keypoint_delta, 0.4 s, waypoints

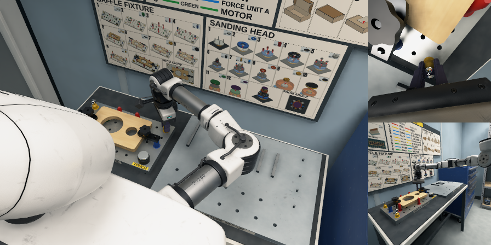R -73 839 744, 0 100 0, -38 0 93, 19. Base. Camera 887, 0 74 67, 100 0 0

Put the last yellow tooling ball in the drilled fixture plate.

R501507500494500510503500490
